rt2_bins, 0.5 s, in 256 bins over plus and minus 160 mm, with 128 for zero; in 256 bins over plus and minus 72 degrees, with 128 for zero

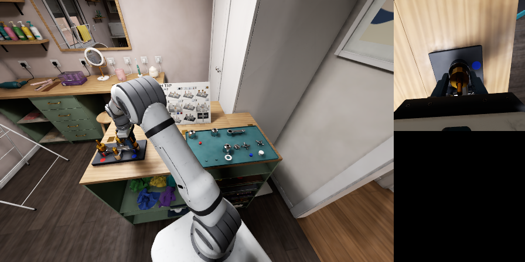R 632 158 88, -1 0 -100, -90 43 0, 46. Base. Head -31 43. Camera -5 107 657, 63 -38 -68, -51 -86 0

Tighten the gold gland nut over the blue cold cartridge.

0 128 128 128 129 128 230 148 128 128 128 128 128
